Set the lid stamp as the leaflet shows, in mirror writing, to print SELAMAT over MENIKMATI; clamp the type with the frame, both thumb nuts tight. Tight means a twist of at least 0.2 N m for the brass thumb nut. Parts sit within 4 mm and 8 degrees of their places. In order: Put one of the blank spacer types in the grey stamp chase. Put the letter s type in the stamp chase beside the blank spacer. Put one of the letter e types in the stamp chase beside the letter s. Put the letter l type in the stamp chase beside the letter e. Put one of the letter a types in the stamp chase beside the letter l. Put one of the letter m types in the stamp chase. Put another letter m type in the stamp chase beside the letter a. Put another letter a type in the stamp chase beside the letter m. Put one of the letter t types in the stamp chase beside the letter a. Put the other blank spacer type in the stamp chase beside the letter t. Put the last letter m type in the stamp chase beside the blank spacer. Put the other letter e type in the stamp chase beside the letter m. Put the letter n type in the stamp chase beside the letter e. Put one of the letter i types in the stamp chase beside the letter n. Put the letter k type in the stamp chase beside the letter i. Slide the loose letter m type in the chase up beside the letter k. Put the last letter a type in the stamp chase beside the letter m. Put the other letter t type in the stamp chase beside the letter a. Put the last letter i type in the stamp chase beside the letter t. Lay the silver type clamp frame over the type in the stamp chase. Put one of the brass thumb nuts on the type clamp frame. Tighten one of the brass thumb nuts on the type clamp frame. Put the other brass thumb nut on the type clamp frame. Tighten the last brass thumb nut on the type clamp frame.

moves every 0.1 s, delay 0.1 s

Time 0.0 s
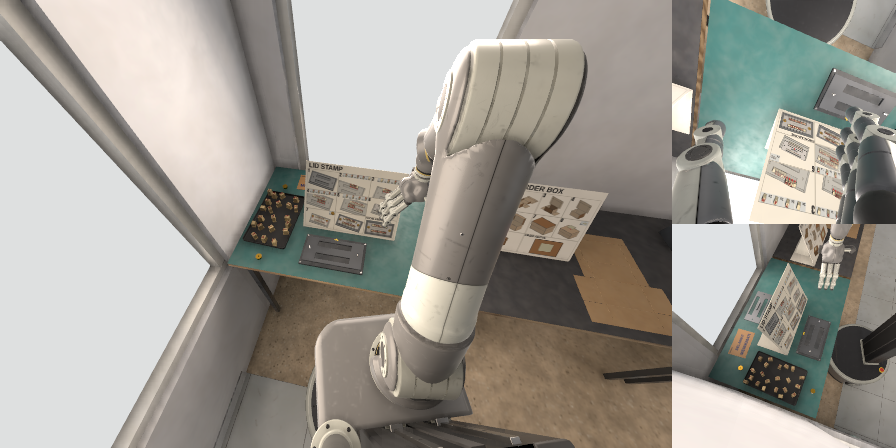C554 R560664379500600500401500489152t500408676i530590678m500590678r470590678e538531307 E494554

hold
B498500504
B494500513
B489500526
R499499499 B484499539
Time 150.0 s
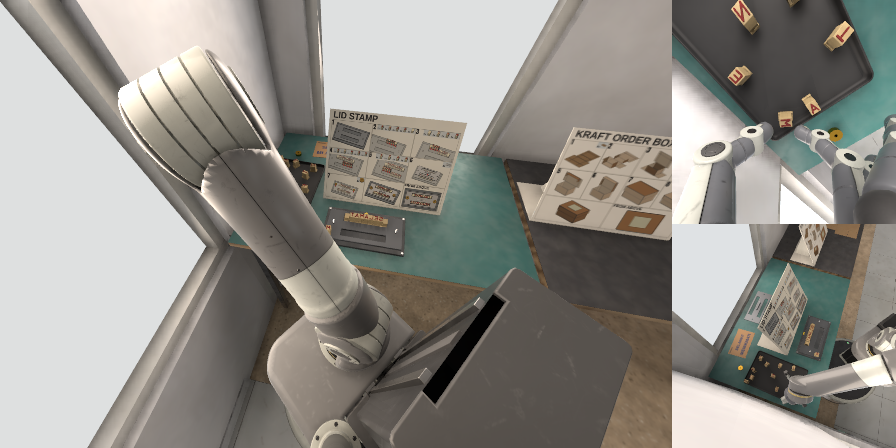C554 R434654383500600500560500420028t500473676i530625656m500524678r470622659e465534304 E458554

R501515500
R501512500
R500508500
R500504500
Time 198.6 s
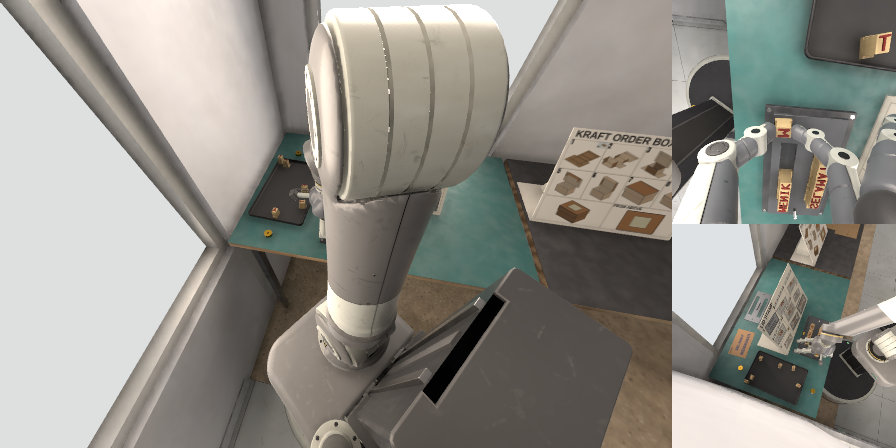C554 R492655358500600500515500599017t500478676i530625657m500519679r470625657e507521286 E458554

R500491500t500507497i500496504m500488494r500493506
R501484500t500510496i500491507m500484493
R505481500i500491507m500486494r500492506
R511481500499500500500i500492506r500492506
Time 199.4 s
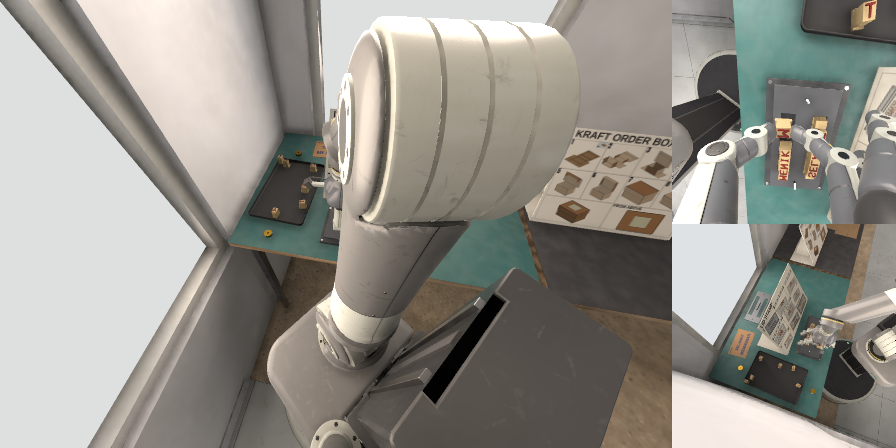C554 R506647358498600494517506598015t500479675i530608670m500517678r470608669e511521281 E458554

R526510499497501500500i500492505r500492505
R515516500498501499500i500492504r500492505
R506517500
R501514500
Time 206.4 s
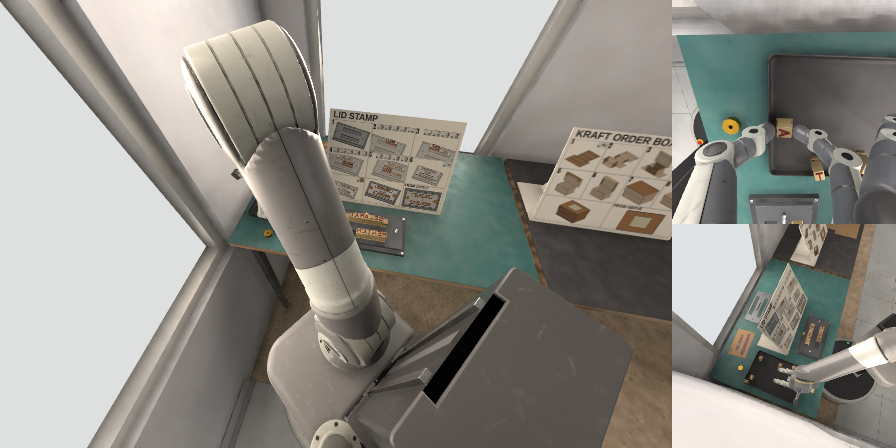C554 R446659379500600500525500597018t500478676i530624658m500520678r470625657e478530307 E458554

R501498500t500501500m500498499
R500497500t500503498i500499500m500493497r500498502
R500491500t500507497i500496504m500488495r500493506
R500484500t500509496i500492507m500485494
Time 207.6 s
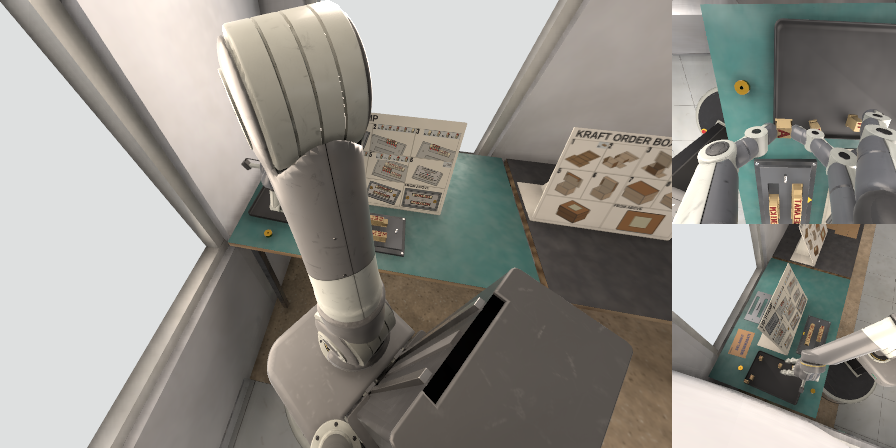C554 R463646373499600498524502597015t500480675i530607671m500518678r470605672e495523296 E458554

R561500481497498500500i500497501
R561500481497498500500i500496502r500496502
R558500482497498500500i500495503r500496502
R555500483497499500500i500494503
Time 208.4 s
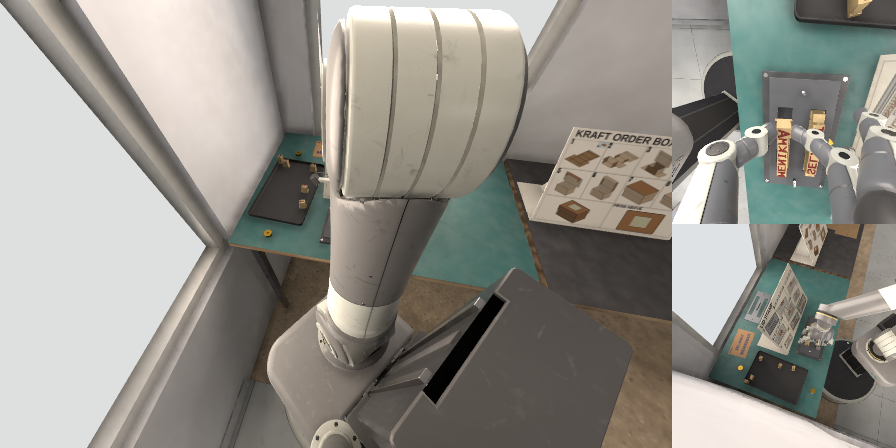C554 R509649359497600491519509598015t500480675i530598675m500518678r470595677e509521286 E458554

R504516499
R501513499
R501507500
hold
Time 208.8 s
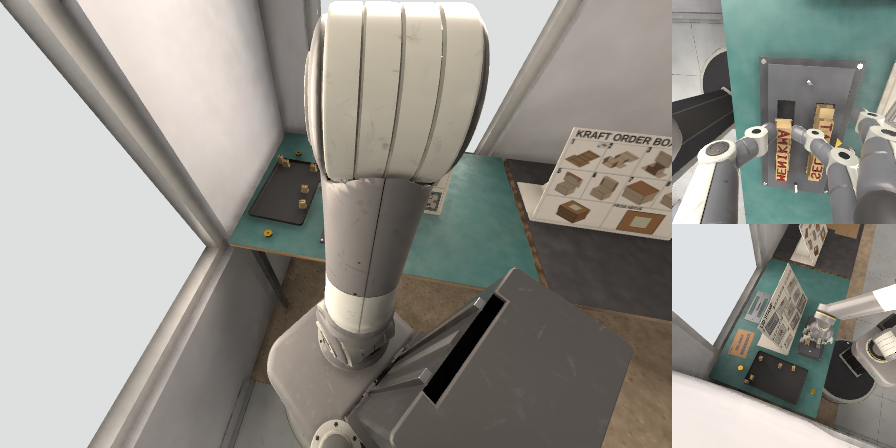C554 R510654359498599490519510598015t500480675i530596676m500518678r470595677e506521290 E458554

hold
hold
hold
R499502501501499499500
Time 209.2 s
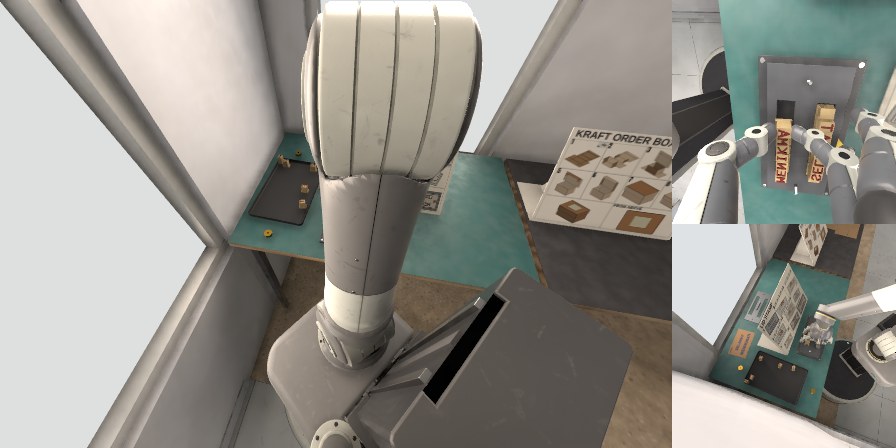C554 R511654359498600490519510598015t500480675i530596676m500518678r470595677e506521290 E458554

R498503501501498498500
R499503501500498498500
R501504501501499499500
R502504499503500499500
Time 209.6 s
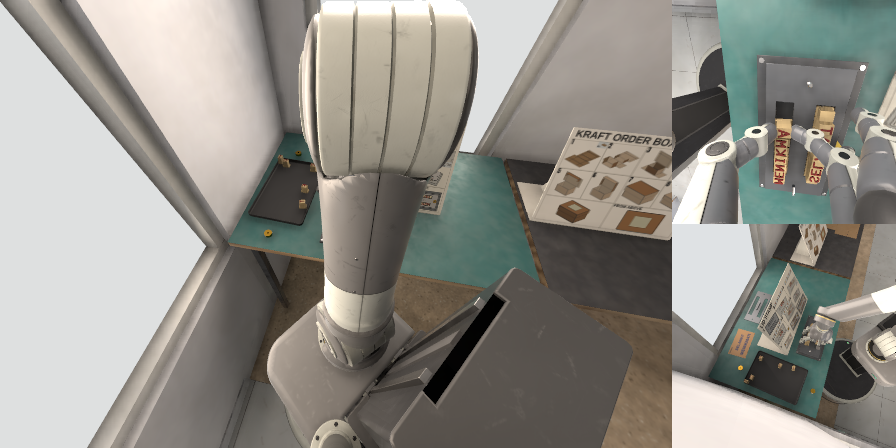C554 R510655359501600491517508598015t500480675i530596676m500518678r470595677e505522291 E458554

R502503497506500499500
R502504497507500499500
R503503497507500499500
R503501498505500499500
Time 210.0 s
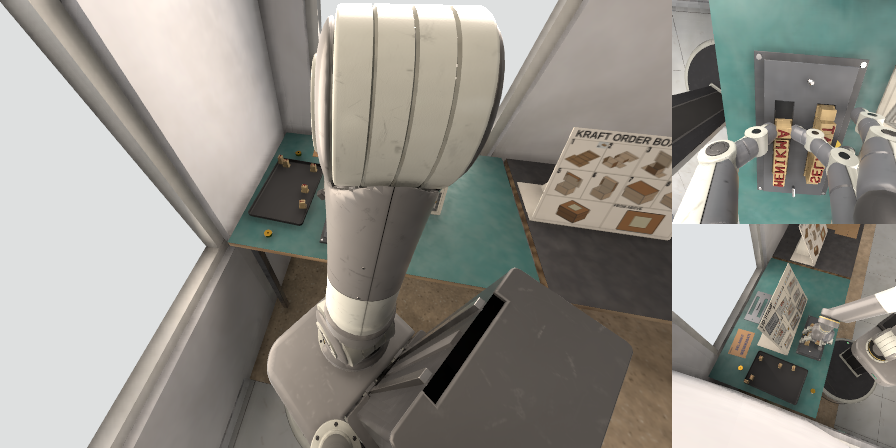C554 R511657358502600500517500599015t500479675i530596676m500517678r470595677e509521285 E458554

R502500499
hold
hold
hold
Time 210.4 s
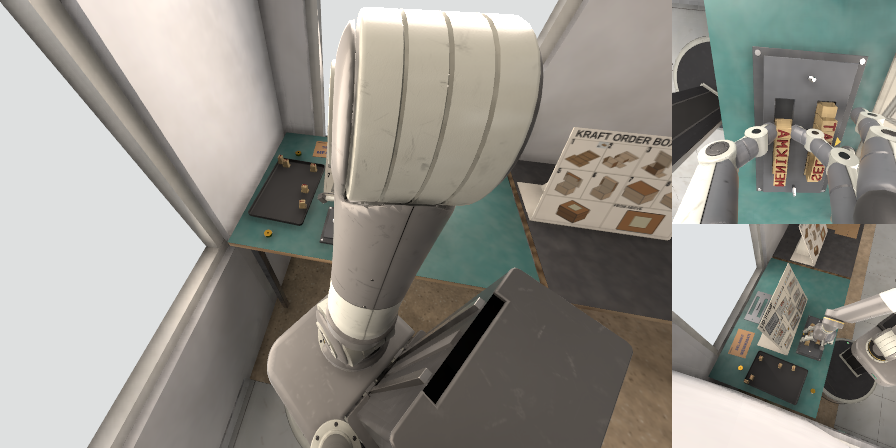C554 R512657358503600503517497599015t500479675i530596676m500517678r470595677e510521284 E458554

R500501500t500504499i500499500m500493498
Rt500499500i500501500m500499500
Rt500498500i500501500m500501500
R500499500t500497500m500503500
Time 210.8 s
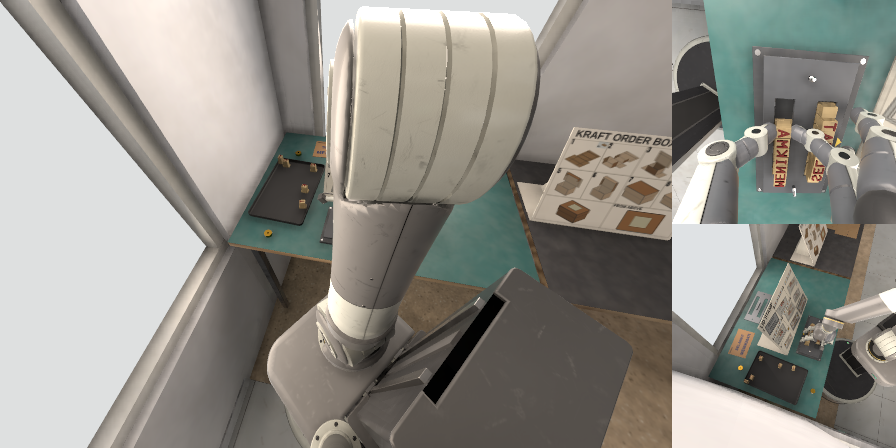C554 R512658358503600503517497599017t500478675i530596676m500518678r470595677e510521284 E458554

R500498500t500497500i500499500m500504500
R500497500t500497500
R500491500i500510494m500503500r500511494
R500484500501499500500i500517491m500502500r500517491
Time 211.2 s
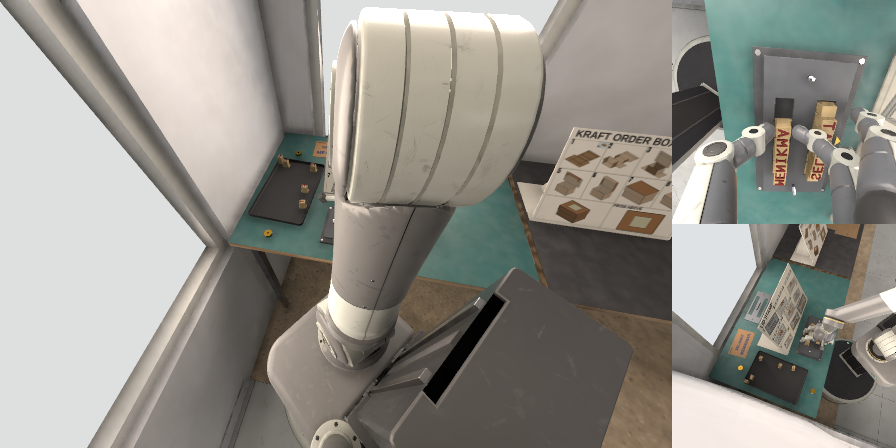C554 R512656358503600503517497599024t500475676i530595676m500522678r470595676e511521282 E458554

R497480502500496500500t500499500i500517490m500502500r500519489
R492482505499492500500i500515490r500516489
R484489512499482500500t500499500i500513490r500512490
R476496517499472500500i500510492r500510492
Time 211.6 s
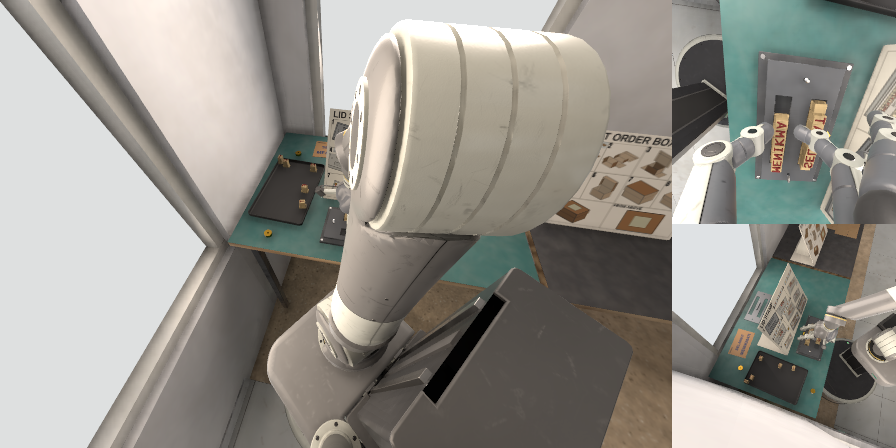C554 R509649360502600503507496600027t500474676i530615664m500524678r470616664e513521279 E458554

R468500523499462500500i500507495
R462501527499456501500r500504497
R460500529499454501500
R460500529499453501500
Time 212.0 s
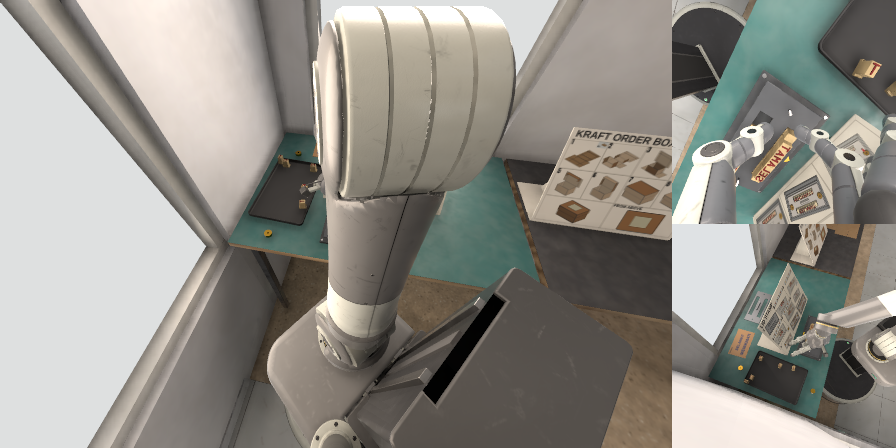C554 R495648370500600502449498586027t500473676i530625657m500524678r470625657e503522291 E458554

R460500529499452500500
R459500530500452500500
R462501527500457501500
R469503522500464501500
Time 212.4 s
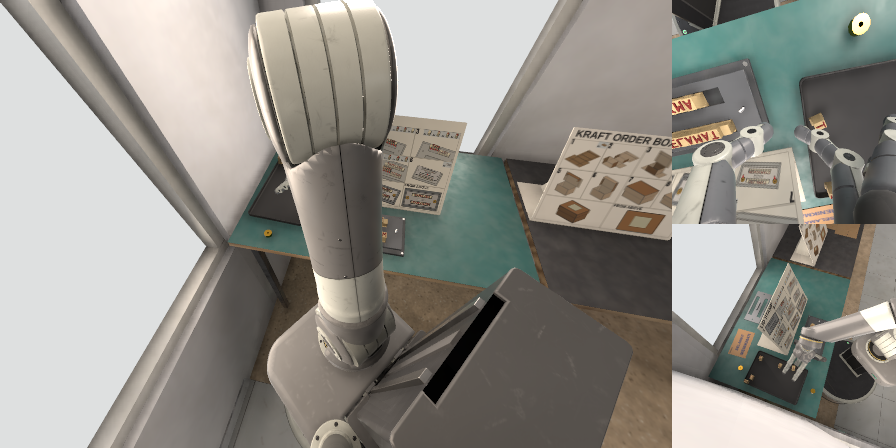C554 R476648383500600500404500529028t500473676i530624657m500524678r470625657e492525303 E458554

R480505515500475500500
R488507509500486500500
R494505504501494501500
R499502502501498501500
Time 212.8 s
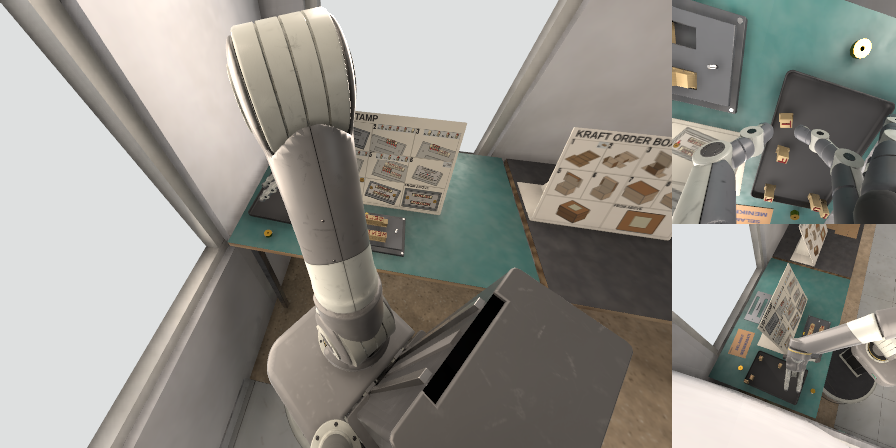C554 R468651388500600499400500496028t500473676i530624657m500524678r470625657e488527308 E458554

hold
hold
hold
R500504500500500500500
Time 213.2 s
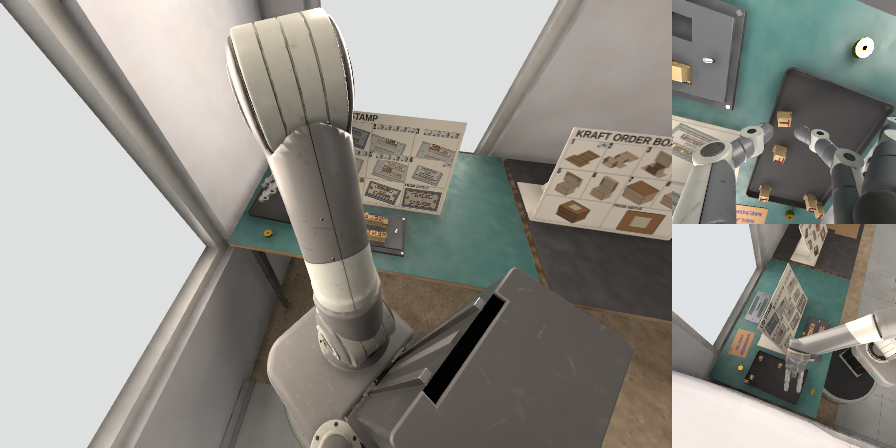C554 R468651389499600500400499496028t500473676i530624657m500524678r470625657e488527308 E458554

R500509501500499499500
R500514501
R500515500e491504507
R500512500
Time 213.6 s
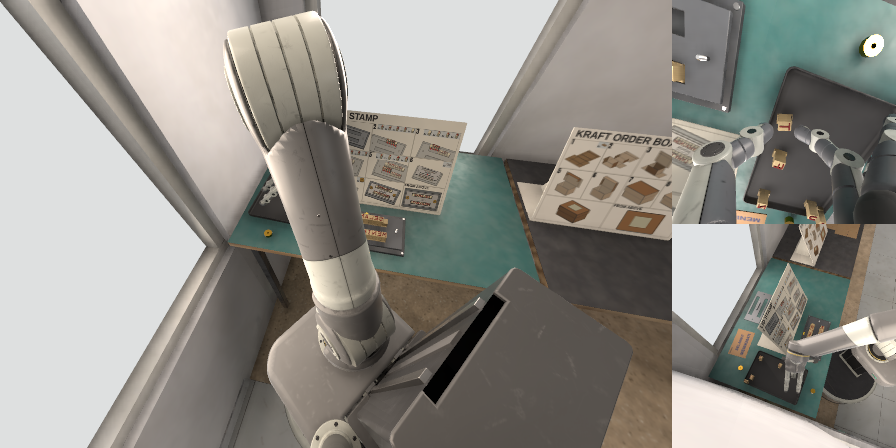C554 R468656389500600500400500495028t500473676i530624657m500524678r470625657e485529311 E458554

R500508500
R500505500
hold
R500500500
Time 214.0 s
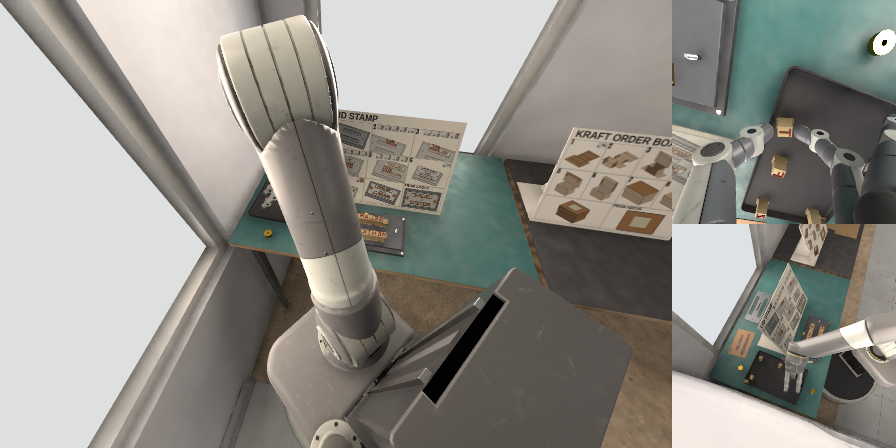C554 R468659389500600500400500495028t500473676i530624657m500524678r470625657e484530312 E458554

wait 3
Rt500504500m500495500
R500501500
R500500500t500504500m500495500
Rt500504500m500494500
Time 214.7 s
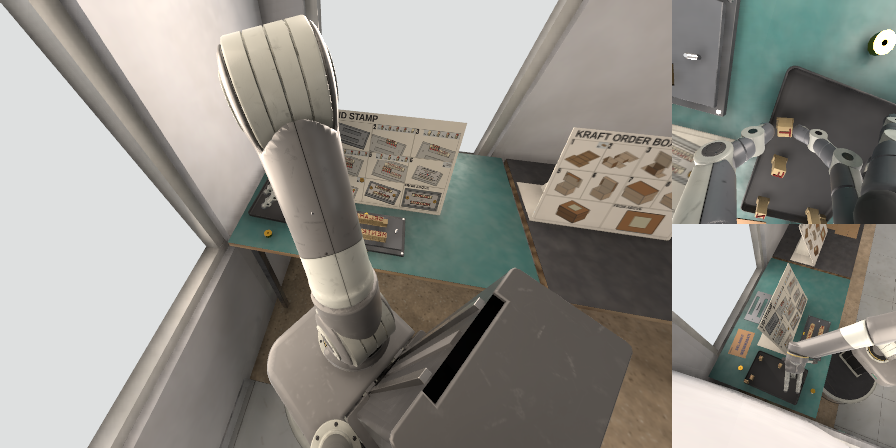C554 R468659389500600500400500495021t500476676i530624657m500520678r470625657e484530312 E458554

R500498500t500504500m500495500
R500497500t500500501m500498499
R500491500t500503499i500499501m500494497r500499501
R500484500t500507497i500495504m500488495r500495504
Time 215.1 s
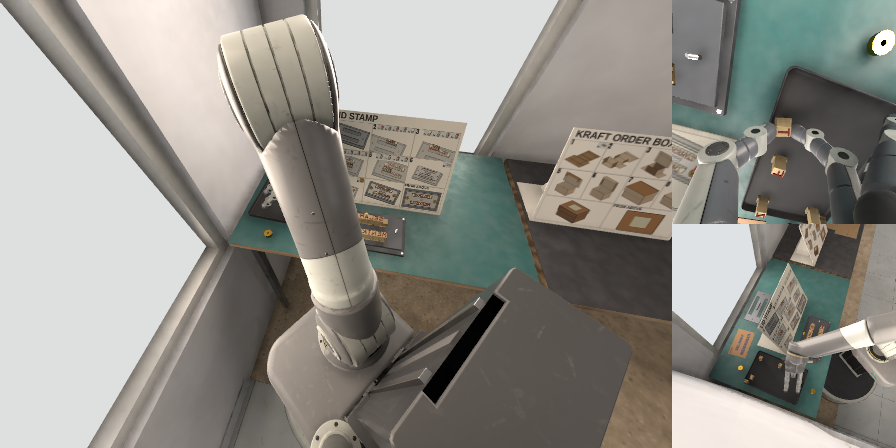C554 R468658389500600500400500495017t500477676i530624657m500518679r470625657e485529311 E458554

R500477499t500510496i500493506m500486494r500491508
R502474498500502500500i500493506
R507480495499509499500i500492506m500485495r500492506
R513489491499517499500t500509497i500492506r500492506
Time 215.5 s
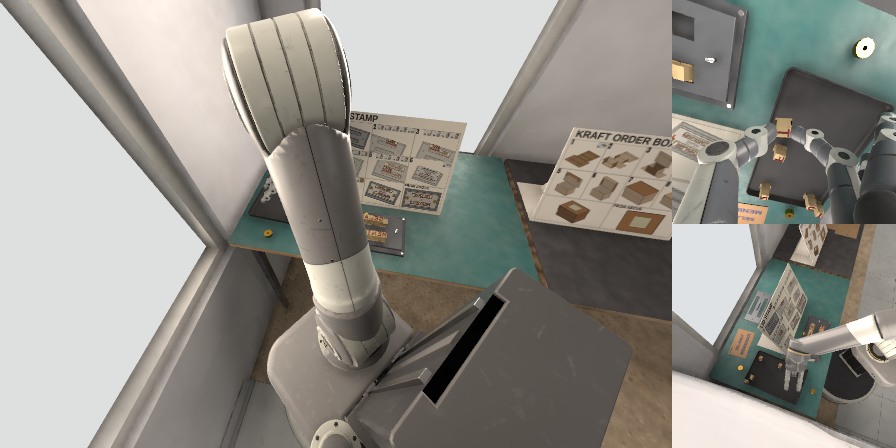C554 R469648389500600501400500498015t500479675i530618663m500517678r470617664e489527306 E458554

R520496485500527499500i500492506r500492506
R526499479499536498500i500492505r500492505
R531500475498543498500r500496503
R534500474498547497500
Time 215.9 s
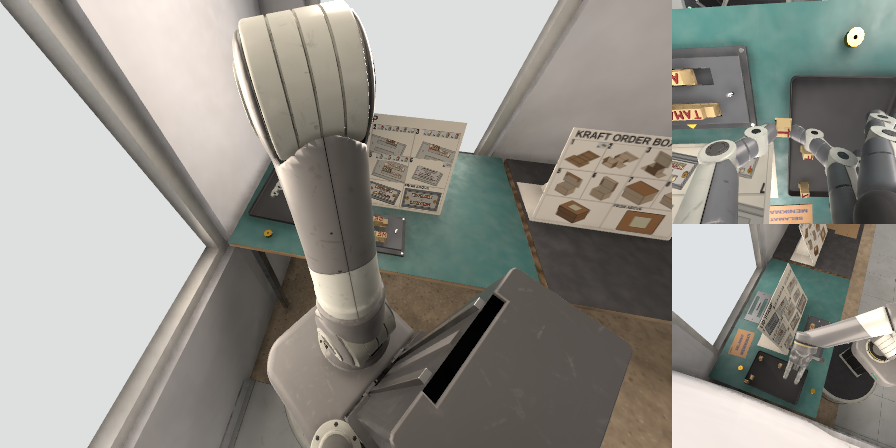C554 R479646381502600499410503543015t500479675i530607670m500517678r470607671e494524299 E458554

R536500472498548497500i500495502r500498501
R535500472498548498500i500494503r500500499
R535500473497547499500i500494503
R533500475497545499500i500494503
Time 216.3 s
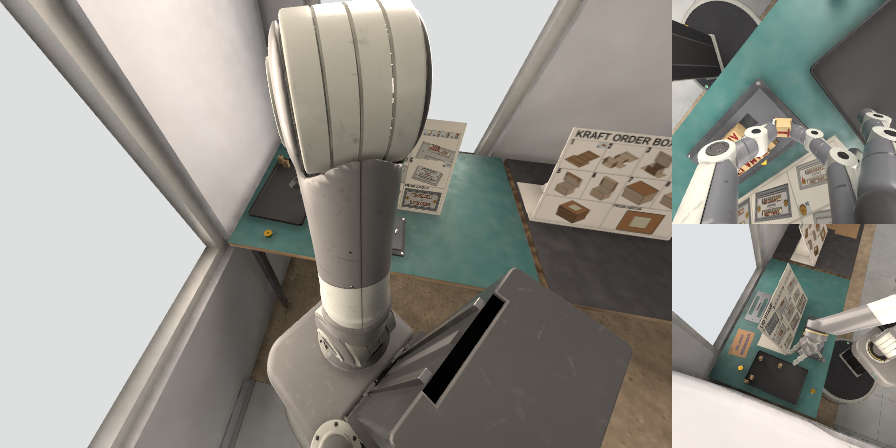C554 R496646367502600494471507595015t500479675i530600674m500517678r470602674e503522291 E458554

R527502479497537499500
R521504484498528499500
R513510490498518500500i500497501
R507516494499509500500
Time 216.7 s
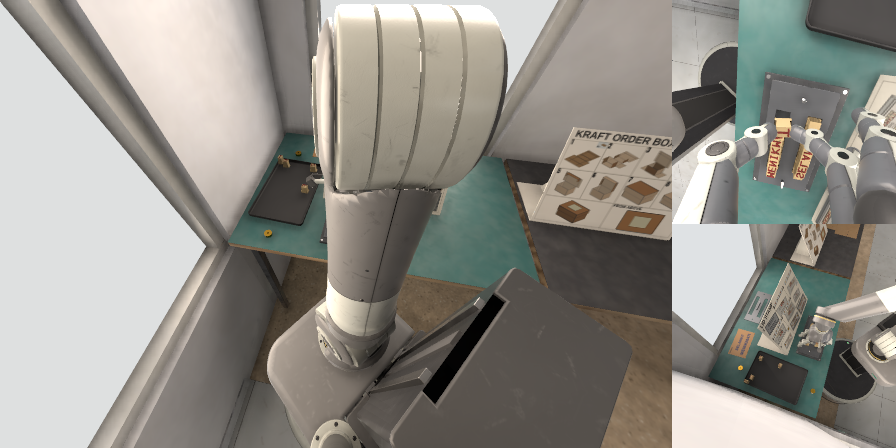C554 R506649360498600491516510598015t500479675i530596676m500517678r470602674e508521287 E458554

R502516498
R501513499500501499500
R501507500
R500502501
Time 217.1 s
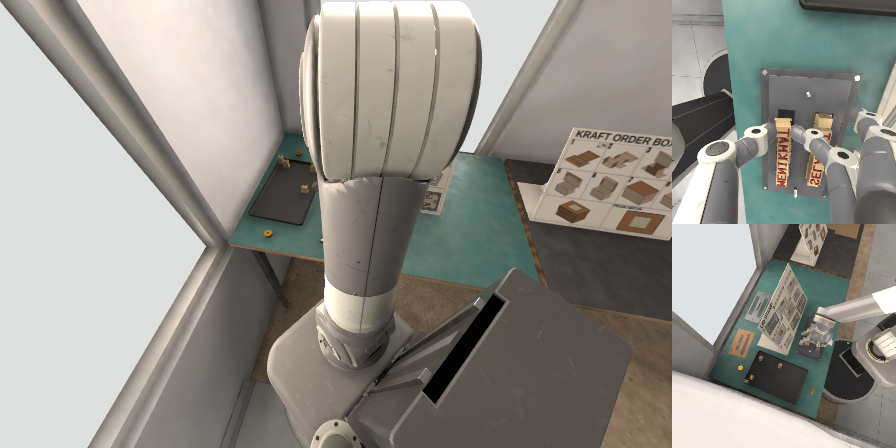C554 R507654359499599490519510598015t500479675i530594676m500517678r470602674e505522291 E458554

hold
hold
hold
hold
R500502501501499501500
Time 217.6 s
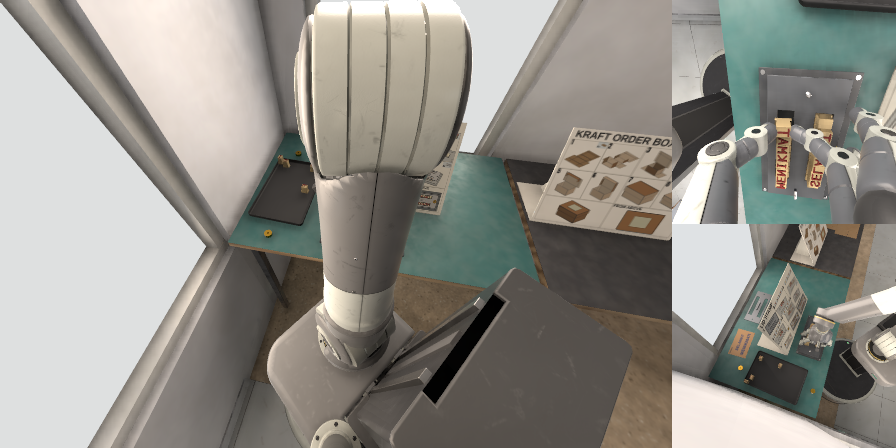C554 R507654359499600490519510598015t500479675i530594676m500517678r470602674e505522291 E458554

R500503501502499501500
R501504501
R501504501
R502504499503500499500
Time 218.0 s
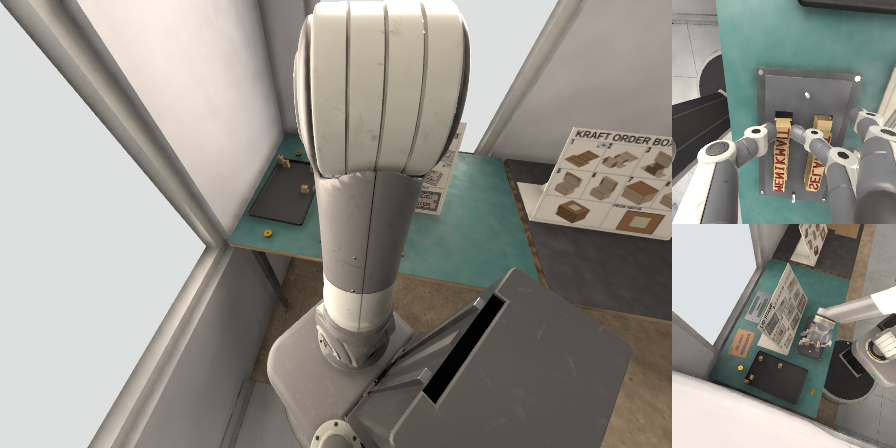C554 R507656360498600492518508598015t500479675i530594676m500517678r470602674e504522291 E458554

R502503497506500499500
R503502496507500499500
R502503497507500498500
R502502498505500499500
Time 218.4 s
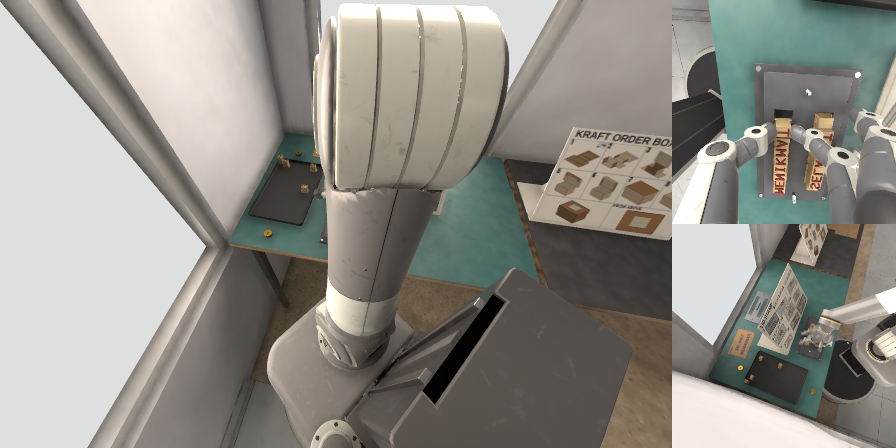C554 R508657359500600502518498598015t500479675i530594676m500517678r470602674e509521285 E458554

hold
R501501499501500500500
hold
hold
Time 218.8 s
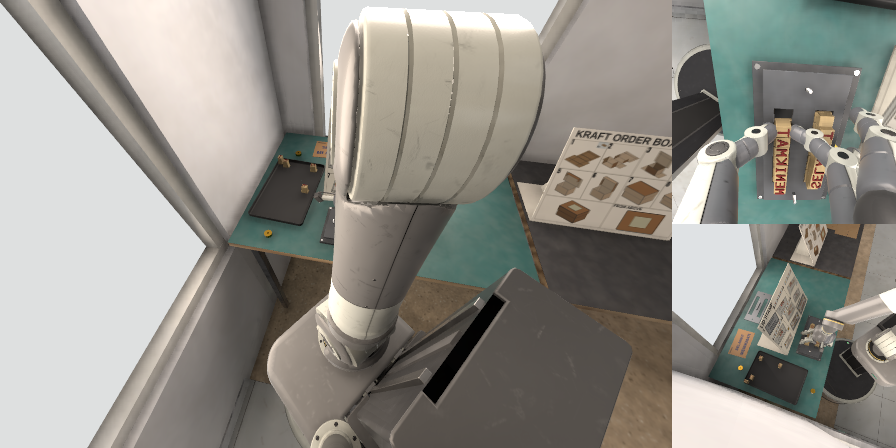C554 R508658359500600504518496598015t500479675i530594676m500517678r470602674e510521284 E458554

hold
Rt500507498m500489496r500505497
Rt500502499m500496499r500502499
Rt500499500m500501500r500501500
Rt500498500m500502500r500499500
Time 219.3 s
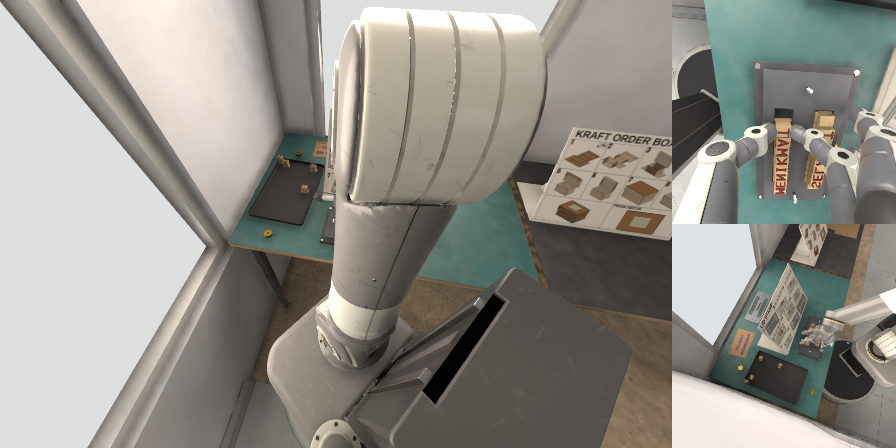C554 R508658358500600504518496598016t500479675i530594676m500518678r470603674e511521284 E458554

R500499500t500497500m500503500
R500497500t500496500m500504500
R500490500t500495500i500515492m500506500r500512493
R500484500t500498500i500520489m500504499r500516489
